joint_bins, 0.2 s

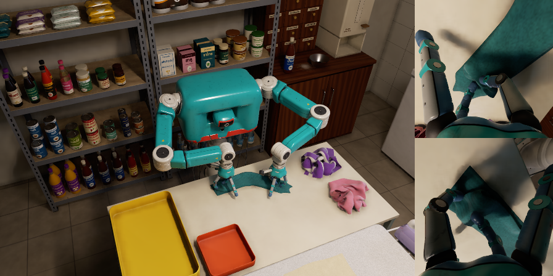R joints 72 33 -72 108 76 -90 -13, 380 -72 19, 0 0 -100, -19 98 0, 21, tips 0 -53 122, 101 0 104, 0 -18 105, -101 0 103. L joints 76 47 -78 101 -97 80 -62, 452 166 18, 0 0 -100, -67 -75 0, 11, tips 0 -2 118, 94 0 110, 0 -26 125, -97 0 107. Torso joints 405. Base. Camera 1488 -460 1307, -74 20 -64, 28 96 -2

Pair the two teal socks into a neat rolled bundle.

128 128 128 128 128 128 128 41 128 128 128 128 128 128 128 128 128 128 128 128 128 128 128 128 128 128 128 34 128 128 128 128 128 128 128 125 128 128 128 128 128 128 128 128
